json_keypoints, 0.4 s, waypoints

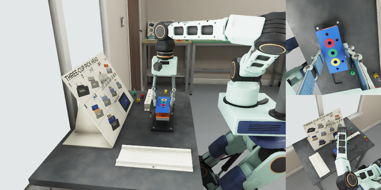R 380 108 953, 2 1 -100, 100 -6 2, 52. Camera 389 923 1314, 9 -92 -38, -100 -8 -2
{"arm": {"points": [377.9, 107.3, 1073.0, 344.7, 110.4, 952.3, 416.1, 105.8, 953.7]}}

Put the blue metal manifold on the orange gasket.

{"arm": {"points": [376.9, 107.0, 1066.9, 348.5, 109.8, 946.3, 410.1, 105.9, 947.5]}}
